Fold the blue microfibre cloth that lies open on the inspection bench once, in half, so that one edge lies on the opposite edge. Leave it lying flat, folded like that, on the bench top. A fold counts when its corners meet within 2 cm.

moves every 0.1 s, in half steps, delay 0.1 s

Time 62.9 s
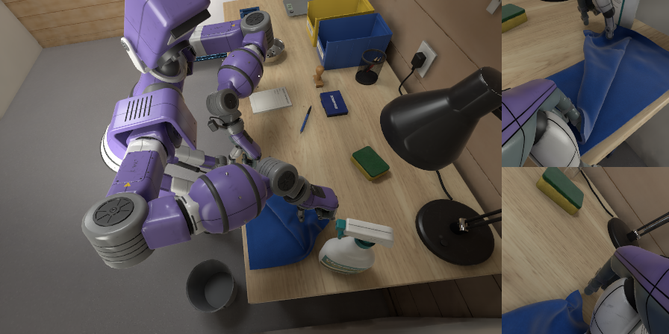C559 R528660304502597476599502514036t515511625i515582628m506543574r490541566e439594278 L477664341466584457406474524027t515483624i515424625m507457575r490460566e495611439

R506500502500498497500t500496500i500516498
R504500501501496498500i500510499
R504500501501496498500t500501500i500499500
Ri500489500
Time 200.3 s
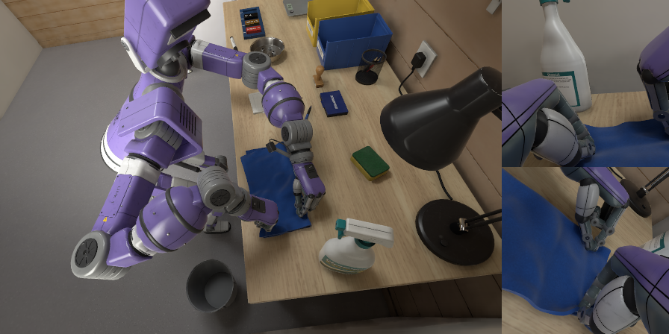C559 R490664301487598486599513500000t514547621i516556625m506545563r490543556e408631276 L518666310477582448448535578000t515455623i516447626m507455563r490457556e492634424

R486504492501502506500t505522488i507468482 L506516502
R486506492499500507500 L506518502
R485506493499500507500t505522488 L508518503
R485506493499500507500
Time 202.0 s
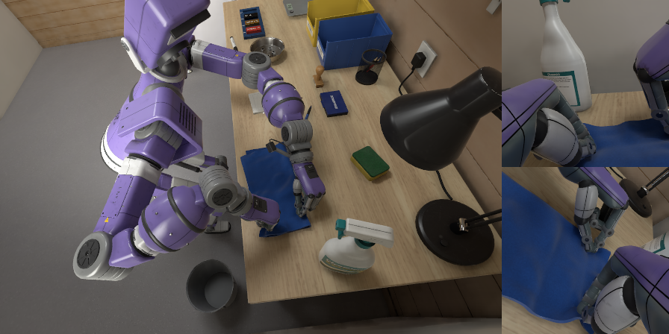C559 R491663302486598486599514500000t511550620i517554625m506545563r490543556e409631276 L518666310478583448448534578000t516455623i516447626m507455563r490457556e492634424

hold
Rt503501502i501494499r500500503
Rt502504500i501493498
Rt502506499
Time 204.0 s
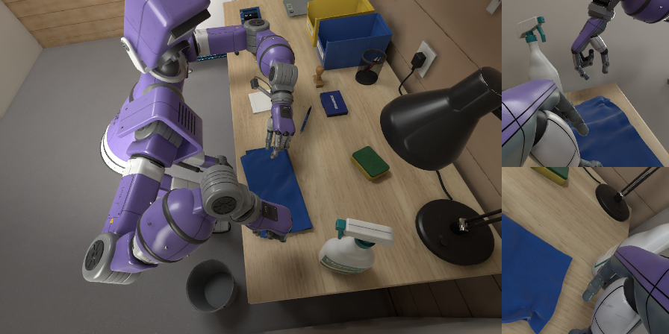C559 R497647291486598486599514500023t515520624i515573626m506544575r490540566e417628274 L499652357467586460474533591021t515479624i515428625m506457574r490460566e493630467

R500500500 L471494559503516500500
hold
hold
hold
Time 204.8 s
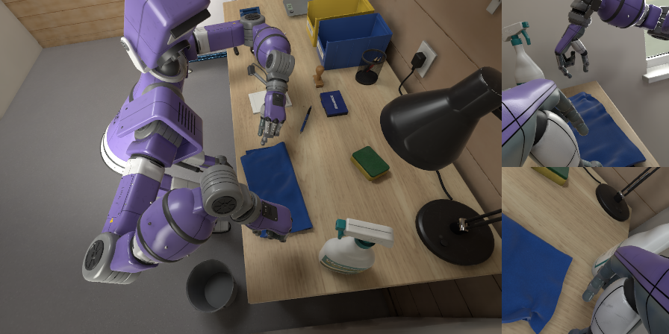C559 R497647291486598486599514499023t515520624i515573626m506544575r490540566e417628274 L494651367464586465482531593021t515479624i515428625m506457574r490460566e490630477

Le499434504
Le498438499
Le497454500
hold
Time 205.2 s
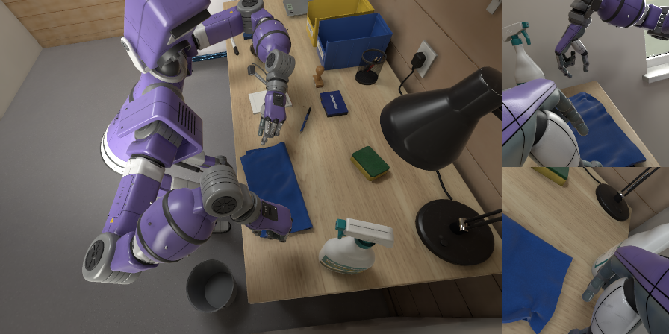C559 R497647291486598486599514499023t515520624i515573626m506544575r490540566e417628274 L494651367464586465482531593021t515479624i515428625m506457574r490460566e490617478

hold
hold
L490512497506494502500t500497500i500502500
L478524493510488503500t501493499i501506499m500500499r500500499
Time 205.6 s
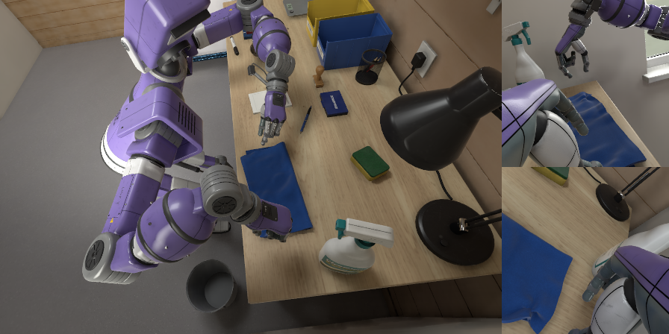C559 R497647291486598486599514499023t515520624i515573626m506544575r490540566e417628274 L494651367464586465482531593021t515479624i515428625m506457574r490460566e489614478

L469530491515486504500t500498500i500501500m500500501r500500499e498442480
L472532491515486504500t500497500i500503500m500500501r500499500e497436475
L485540490515490504500m500500501r500500501
L497544490513496503500
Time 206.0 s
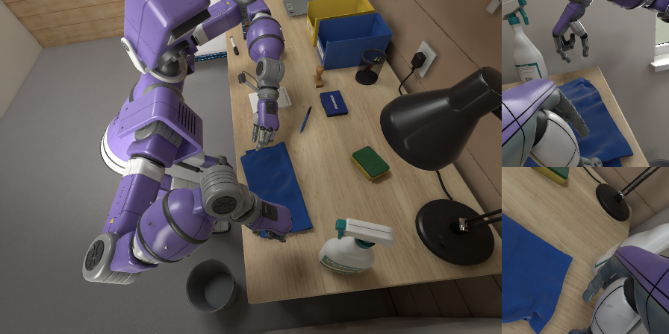C559 R497647291486598486599514499023t515520624i515573626m506544575r490540566e417628274 L489658365464588470472521594015t515475624i515431625m506457574r490460566e489604474

L502540491512500501500t501494499i501506499m500500499r500500499
L502526494507500501500t501484496i502515496m500500497r500500497
L501512496t500499500i500499500m500499500r500500499
Lt500493499i500506499m500500499r500500499
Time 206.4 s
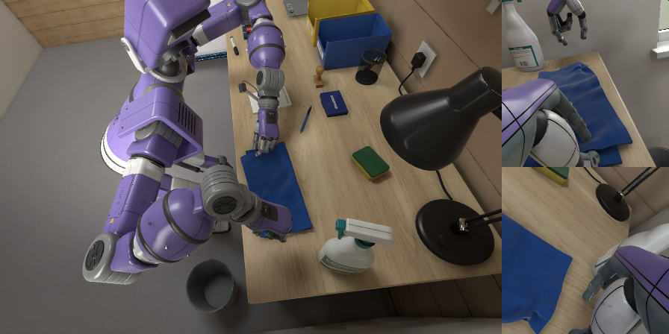C559 R497647291486598486599514499023t515520624i515573626m506544575r490540566e417628274 L489665364463590475471514595001t516465622i517441623m506457573r490460564e491603469

Lt499509502i498492502m500500502r500500502
hold
Li499494502
Lt500503501
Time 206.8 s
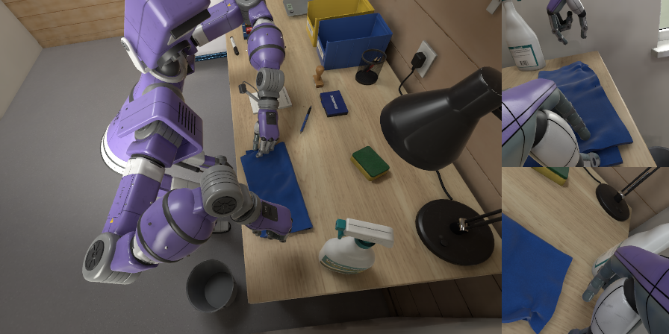C559 R497647291486598486599514499023t515520624i515573626m506544575r490540566e417628274 L489665364464590475471514595010t515471624i515435625m506457574r490460566e491603468

Lt500499500i500501500
L501502498t501494499i501505498
L501502496t501484496i502515496m500500497r500500497
L501502496497500500500t502476492i503522492
L501502496491500498500t503473488i504526488m500500497r500500497
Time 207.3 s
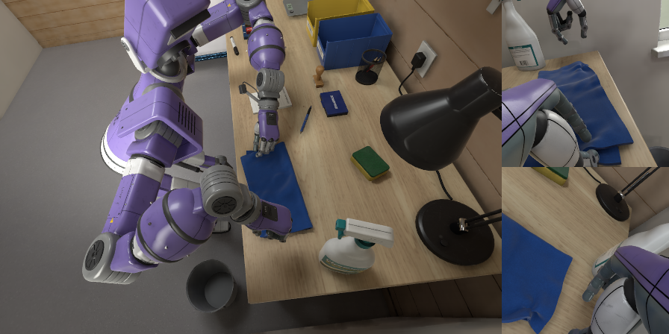C559 R497647291486598486599514499023t515520624i515573626m506544575r490540566e417628274 L489665363464590475471514595000t516462622i516443623m506457573r490460565e491603468

L501500498484500495500t502481492i503518492m500500497r500500497
L500498500475500493500t501486495i502513495m500500497r500500497
L500496500471500492500t499491497i498508497m500500497r500500497
L500496500469500491500t501495498i495504498m500500498
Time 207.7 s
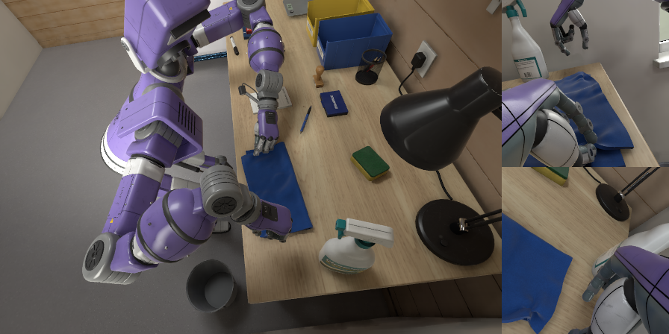C559 R497647291486598486599514499023t515520624i515573626m506544575r490540566e417628274 L489665362467587464472528592000t514459621i520446623m506457569r490460561e491608472

L500496500469500491500t503499500i498502500m500501500r500500501
L500494500471500492500t503506502i498496501m500501503r500500504
L500494497481500495500t503511503i498491502m500501504r500500506
L501492496490500497500t501511503i498491502
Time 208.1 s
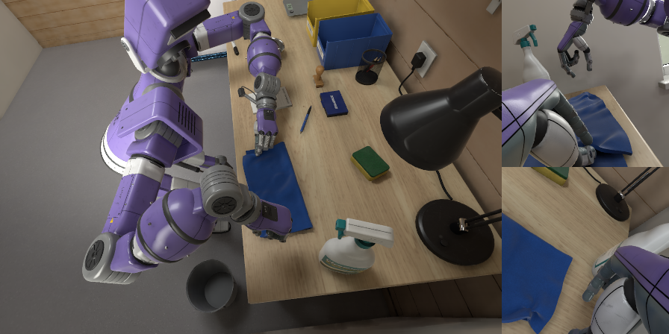C559 R497647291486598486599514499023t515520624i515573626m506544575r490540566e417628274 L490663362472580446474548584000t515462623i516443624m506458570r490460562e489622479

L501490496t500507501i499494501m500500502
L501490496m500499502
hold
Lm500499502
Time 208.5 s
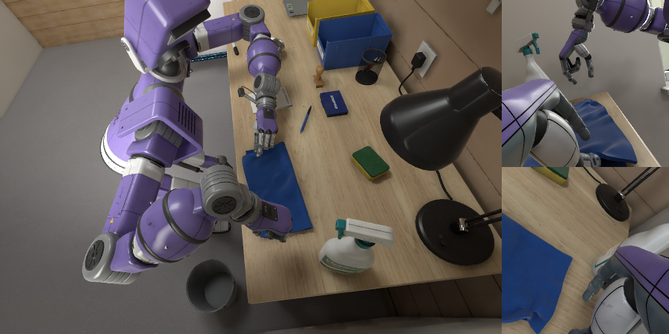C559 R497647291486598486599514499023t515520624i515573626m506544575r490540566e417628274 L490661361473579444475550583009t515471624i515436625m507457573r490460566e489625480

L500500500
hold
Lt500498500i500502500
Lt500497500
Lt501492498i501507498m500500498r500500498
Lt500499500i500501500m499500500r500500501
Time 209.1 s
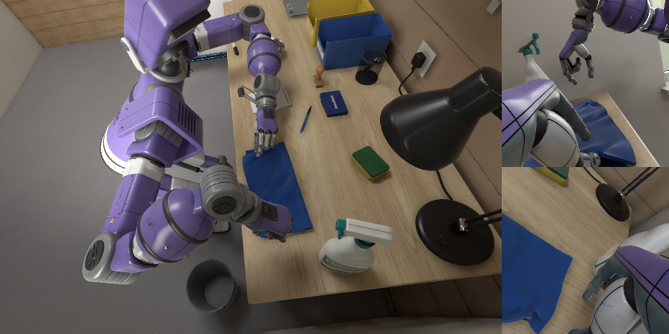C559 R497647291486598486599514499023t515520624i515573626m506544575r490540566e417628274 L490661360473579444475550583007t515469624i515437625m507456574r490460566e489625480

Lt500496499i500504499m500500499r500500499
L500502500502500501500t499503501i499498501m500500501r500500501
L500502503504500501500t499498501i500502501
L499502504504500501500t500498501i500502501e501484498
L499502504504500501500t500496500i500504500e501484498
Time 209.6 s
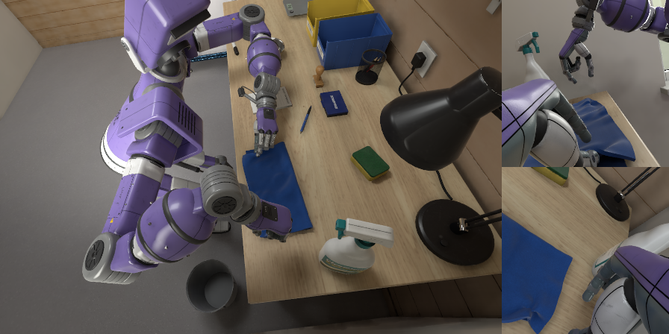C559 R497647291486598486599514499023t515520624i515573626m506544575r490540566e417628274 L490662361473579445474549583004t515467624i515439625m506457574r490460566e489624480

L499502502t500495500i501506500e501490498
Lt500495500i501505500e500498500
Li501505500
Lt500495500i501506499
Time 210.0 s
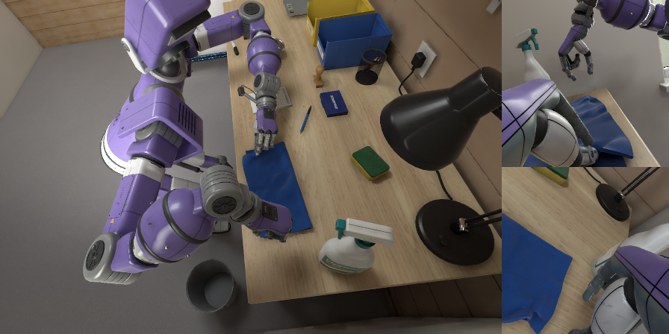C559 R497647291486598486599514499023t515520624i515573626m506544575r490540566e417628274 L490662361472580447474547584000t515462624i516445626m506456574r490460566e489622479

Lt500494500i501506499
Lt500493499i501507498
Lt500492499
Lt501492498i501507498
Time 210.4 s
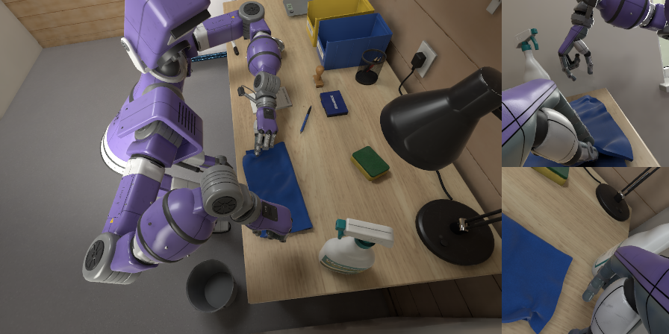C559 R497647291486598486599514499023t515520624i515573626m506544575r490540566e417628274 L490662361472580447474547584000t515460626i517446626m506456574r490460566e489622480

Lt502487495i502512496m500500497r500500498
Lt502480493i503519493r500500497
L503492500504500501500m500500497
L504484498509500502500m500500497r500500497
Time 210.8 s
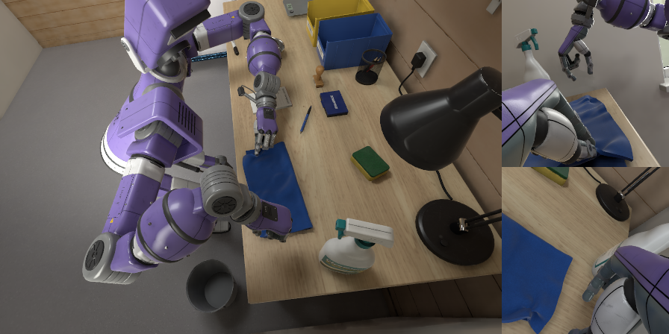C559 R497647291486598486599514499023t515520624i515573626m506544575r490540566e417628274 L490662361472580447474547584000t514458625i517449625m506456572r490460564e489622480

L510476497512502504500m500500497r500500497e504462488
L517470498516504505500m500500497
L527468498519508505500m500500497r500500497
L531470499519510505500m500500497
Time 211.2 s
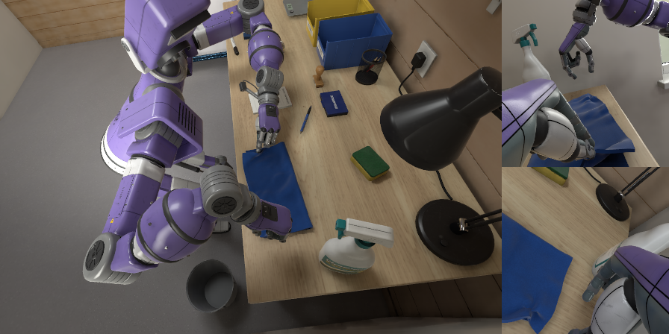C559 R497647291486598486599514499023t515520624i515573626m506544575r490540566e417628274 L492658361469583454474539588000t512458625i517449625m506456569r490460561e490615477

L534476502515510504500m500500497r500499497
L533482503512508501500m500500497
L520492503506506502500t503496498i500503499m500499499r500499499
Lm500500503r500500503
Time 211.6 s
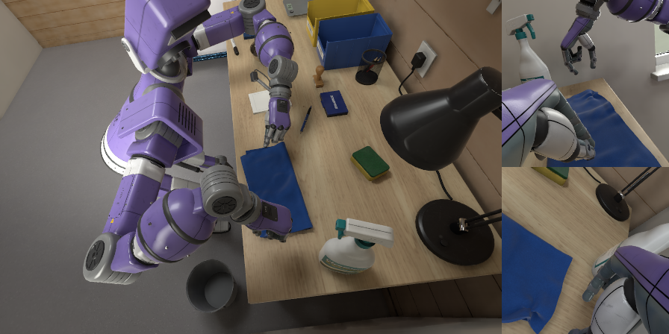C559 R497647291486598486599514499023t515520624i515573626m506544575r490540566e417628274 L498653362464587465479529594000t512458625i517449625m507456565r490459557e492614472

L500500500500500500500t503493497i501505498m500500505r500500504
Lt503488496i502512496
Lt503484494i503515494m500500499r500500499
R499502504t500501500i500499500 L497500498t504480492i504519492m500500497r500499497
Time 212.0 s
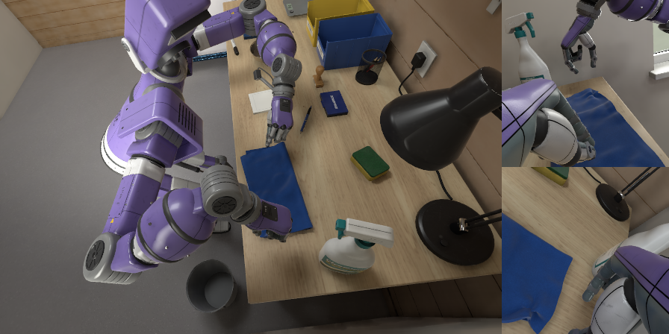C559 R497647291486598486599514499023t515520624i515573626m506544575r490540566e417628274 L499652362464587467480528594000t513458625i517448626m507456569r490459561e492615472

R493512525501504506500t501506499i501494499m500500499 L478504493502496497500t505476490i504523489
R486524550501508511500t500502500i500497500m499500500 L457508484505490494500t505470486i504528485m500499498e495444491
R482530565502508514500t500505499i500495499 L443508478507488495500t506471487i505527486r500500499e490414480
R481532566502508514500t501514497i501486497m500500498r500501498 L443508478507490495500t507475489i505524488e488408467
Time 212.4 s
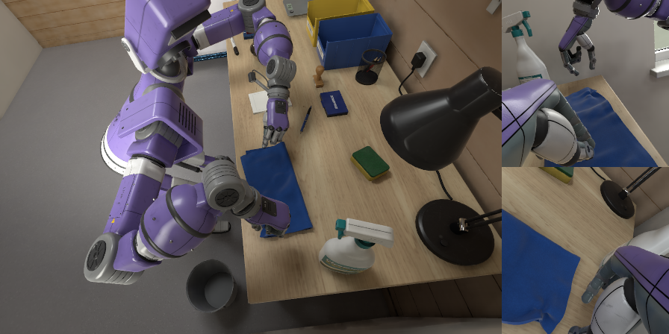C559 R495649296482597487598518497018t515524624i516570625m506544574r490540566e418627274 L495653361466588467478526594000t511457624i517450625m507456566r490458558e491610471

R477542561t500500501i500499500m501500500r500501500 L450516483t506491497i501509496r499500500
R478550554t501508499i501492498m500500499r500500499 L456524485501496498500t506496499i500504498m500501503r500501503
R484548536t499493502i499508502m500500501r500500501 L458528485t507479491i504521490
R493538515 L461528485500500500500t508467482i507533481m500500501r500500501
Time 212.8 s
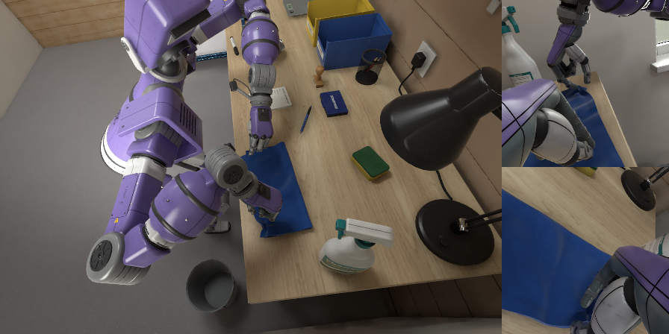C559 R491658308475596488597524493010t515529624i516564624m507544573r490541565e421626273 L484657357470590468473524593000t511457624i517449625m507455565r490458558e489595464

R500526503m500500501r500500501 L470532489t508466482m500499498r500499498
R500518500 L482534496t509470485i506528484m500500497
R500508500 L493526499t506510505i497486506
L498520499t510479489i503515490m500501498r500500499
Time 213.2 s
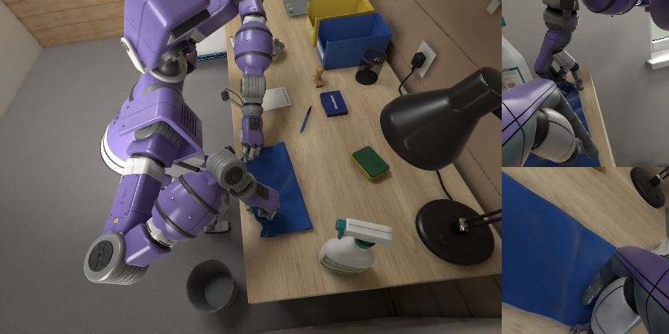C559 R490664310475596488597524493016t515525624i515569625m506544574r490541566e419627273 L478663354470590468473524593000t509446619i520465619m506454566r490458558e488588456

L500514497t507509504i498487505m500501499
L500510500t511473487i505521485m500500498
L501504506r500499499
L499502512t510474487i504520486m500500498
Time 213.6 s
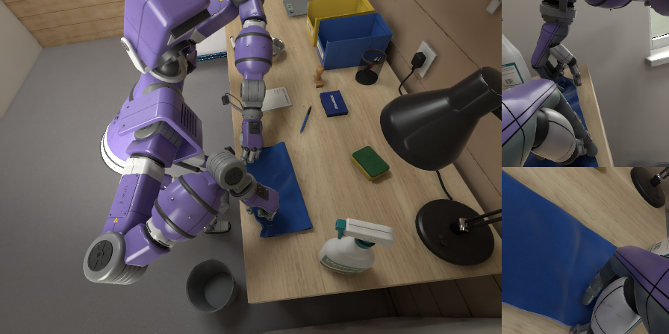C559 R490664310476596488597524493017t515525624i515569625m506544574r490541566e419627273 L478666354470590468473524593000t508448621i519461621m506455565r490458557e488588454

L497502513i504517489
L497500513r500500499
Ri499502500 L497500513
L497500513i504518487
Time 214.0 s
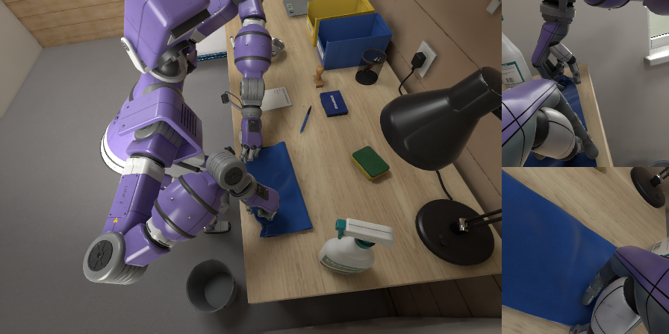C559 R490664310476596488597524493017t515525624i515569625m506544574r490541566e419627273 L478666357470590468473524593000t508446620i519463620m506453565r490457556e488587456

L498502509t511477488
hold
Li504516489
Ri500502500
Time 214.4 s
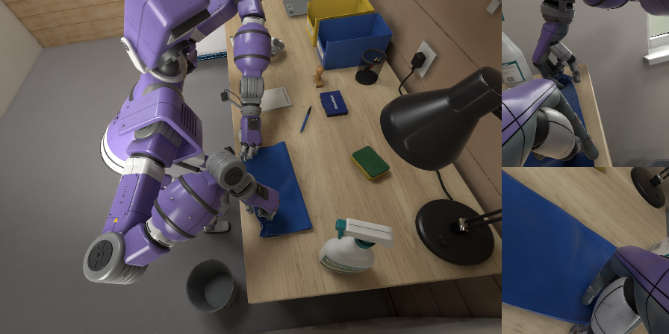C559 R490664310476596488597524493017t515524625i515569625m506544574r490541566e419627273 L477666358470590468473524593000t508445620i520465619m506453565r490457556e488587457

L502498501
L502490501
R500500500 L502480501m500501499
R503490500 L504464501t510488494i502507495m500502501r500501502
R506476499 L514454501t508500501i499496502m500501503r500501505
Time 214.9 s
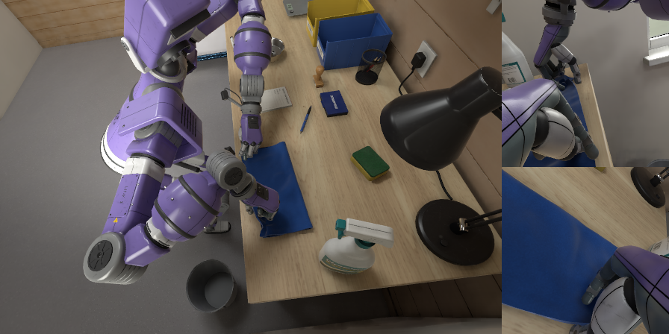C559 R490664310476596488597524493017t515524625i515569625m506544574r490541566e419627273 L477664359470590468473524593000t508446620i519464619m506453565r490457556e487587459

R518464499 L543464511507502501500t506516504i497480506m500503506r500504507e513556548
R536460500i500499500 L568480520517506501500t505522504i496476506m500502505r500502507e519576543
R560466501 L583490527523508503500t505525503i497474505m500501504r500501506e518568522
R575478498 L583490524523508503500t505523503i497474504m500501504
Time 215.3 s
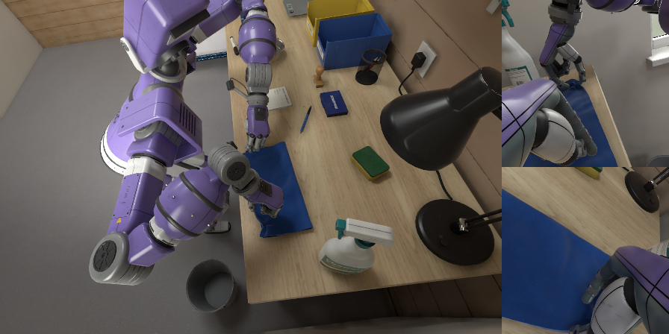C559 R493658310476596488597524493018t515524625i515570625m506544574r490541566e424625273 L485657361470592474475519595000t507453621i518456621m506455570r490460563e489596467

R578492498 L583490524524508501500t505515501i499484501
R567506496 L575494524522508502500t503508500
R550518498 L558510517514506501500t502504500
R534524499 L539526508
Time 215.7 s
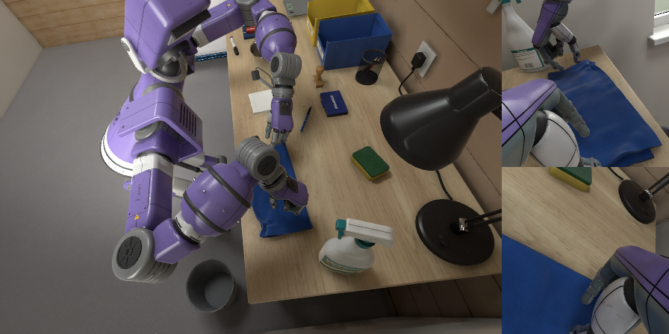C559 R508655310475596488597524493017t515524625i515569625m506544574r490541566e438621273 L501656367467594491480503598019t515477624i515429626m506456574r490460566e492603465

R520524500 L519534502e505512491
R508520499 L508528499e502506494
R502512501500500500500 L503514500e501504498
R500506500
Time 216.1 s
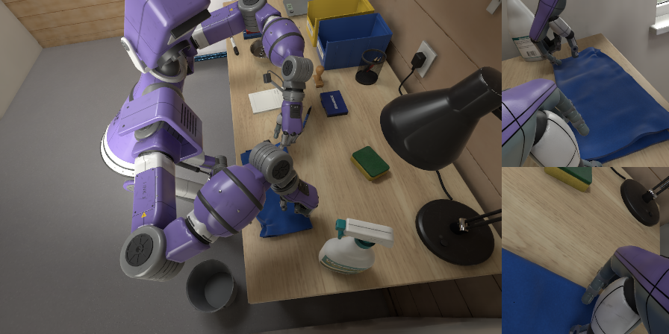C559 R513660310475596488597524493017t515524625i515569625m506544574r490541566e441620274 L507661368466594494482500598022t515479624i515428626m506456574r490460566e493606463

hold
hold
R503502502 L501500511
R508504506 L503498522
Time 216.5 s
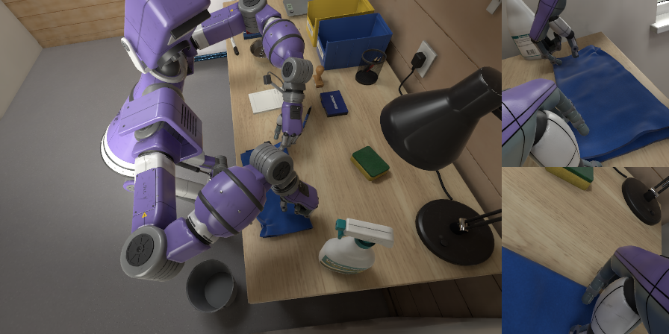C559 R513661310475596488597524493017t515524625i515569625m506544574r490541566e441620274 L507662368466594494481500598022t515479624i515428626m506456574r490460566e493607463

R509506507 L501502524
R508508506 L500508516
R506508502 L504510508
R506504502 L509504505
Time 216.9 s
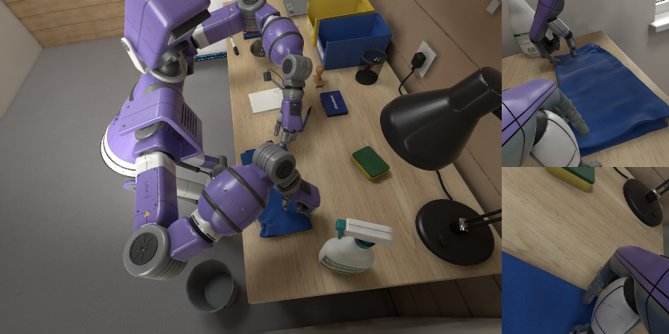C559 R515662311475596488597524493017t515524625i515569625m506544574r490541566e443620274 L507662372466594493481500598022t515479624i515428626m506456574r490460566e492608467

R507502501 L512500501
R509500502 L512500501
R509500502 L512502501
R510500503 L512502501
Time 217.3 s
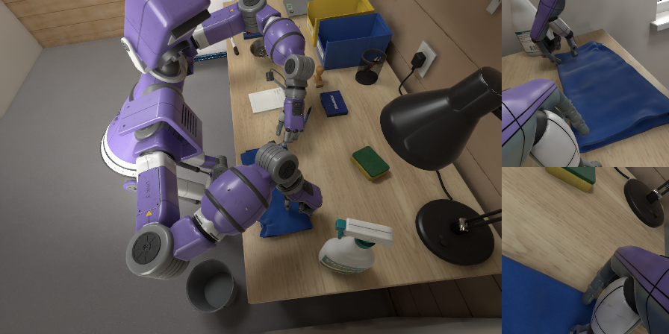C559 R516662311475596488597524493017t515524625i515569625m506544574r490541566e445620275 L509663373466594494481500598022t515479624i515428626m506456574r490460566e493609467

R509502502 L509500502
R507502501 L507500501
hold
R503500500 L503500500
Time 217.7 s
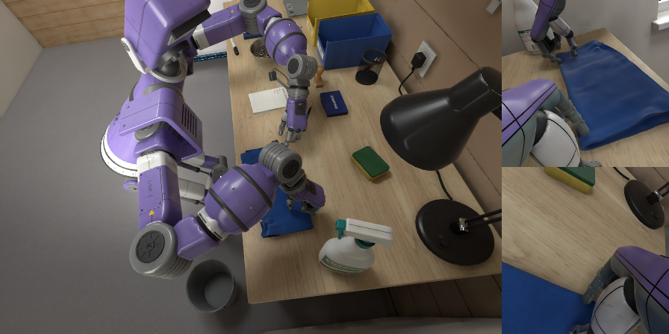C559 R518662312475596488597524493017t515524625i515569625m506544574r490541566e446619275 L511663373466594494481500598022t515479624i515428626m506456574r490460566e493610466

hold
hold
R500488500 L497490500
R496474499 L497478500
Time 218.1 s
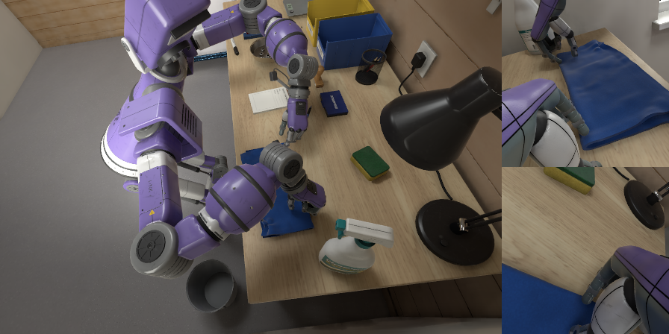C559 R518662312475596488597524493017t515524625i515569625m506544574r490541566e446619275 L511663373466594494481500598022t515479624i515428626m506456574r490460566e493610466

R486460492 L496470505
R474454482 L494474511t500497500i499504500e493482512
R456454463 L494484511489500501500t500495500i499506500e492500527
R442458444 L495494506479500501500t500495500i500506500
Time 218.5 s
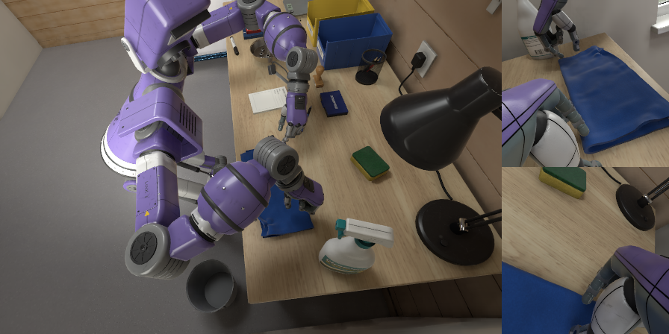C559 R515654309475596488597524493017t515524625i515569625m506544574r490541566e444619275 L511658374467594493481501598019t515478624i515430626m506456574r490460566e492607468

R434468432 L495502503473500502500t500496500i500505499
R435476431e425524495 L494504501473502502500t500496500
R445486441e437520499 L496504502472502501500i500505499r500500499
R460492453e452510500 L496502502472500501500t501491497i502512497m500500498r500500498
